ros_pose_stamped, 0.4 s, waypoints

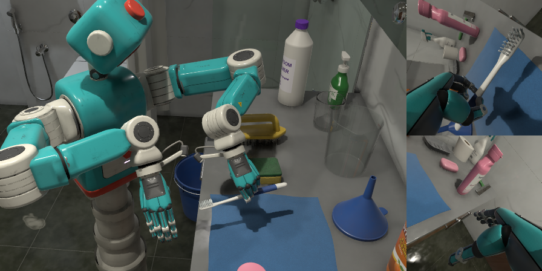R 369 -57 113, 9 15 -99, 89 -46 1, 63, tips 10 -8 81, 14 69 82, 3 70 83, -8 70 80, -19 69 68. L 391 120 76, 13 25 -96, -91 41 -1, 3, tips 11 -21 72, 12 -38 73, 4 -29 43, -6 -26 39, -14 -27 35. Camera 789 -336 654, -62 53 -58, 65 76 1
right_pose: {position: {x: 0.3695, y: -0.0568, z: 0.1132}, orientation: {x: -0.850, y: -0.520, z: -0.076, w: 0.039}}
right_gripper: {position: 0.0634}
right_thumb: {thumb_x: 0.0098, thumb_y: -0.0076, thumb_z: 0.0813}
right_index: {index_x: 0.0139, index_y: 0.0694, index_z: 0.0821}
right_middle: {middle_x: 0.0026, middle_y: 0.0699, middle_z: 0.0827}
right_ring: {ring_x: -0.0083, ring_y: 0.0701, ring_z: 0.0803}
right_little: {little_x: -0.0186, little_y: 0.0686, little_z: 0.0676}
left_pose: {position: {x: 0.3914, y: 0.1199, z: 0.0758}, orientation: {x: -0.539, y: 0.831, z: 0.071, w: 0.123}}
left_gripper: {position: 0.0028}
left_thumb: {thumb_x: 0.0114, thumb_y: -0.0205, thumb_z: 0.0723}
left_index: {index_x: 0.0121, index_y: -0.0379, index_z: 0.0727}
left_middle: {middle_x: 0.0041, middle_y: -0.0286, middle_z: 0.0435}
left_ring: {ring_x: -0.0065, ring_y: -0.0262, ring_z: 0.0393}
left_little: {little_x: -0.0141, little_y: -0.0267, little_z: 0.0349}

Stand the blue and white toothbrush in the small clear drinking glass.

right_pose: {position: {x: 0.3692, y: -0.0563, z: 0.1133}, orientation: {x: -0.850, y: -0.520, z: -0.075, w: 0.040}}
left_pose: {position: {x: 0.3764, y: 0.1946, z: 0.1244}, orientation: {x: -0.682, y: 0.717, z: -0.049, w: 0.137}}
left_gripper: {position: 0.0000}
left_thumb: {thumb_x: 0.0121, thumb_y: -0.0266, thumb_z: 0.0698}
left_index: {index_x: 0.0131, index_y: -0.0324, index_z: 0.0698}
left_middle: {middle_x: 0.0041, middle_y: -0.0286, middle_z: 0.0434}
left_little: {little_x: -0.0140, little_y: -0.0268, little_z: 0.0348}
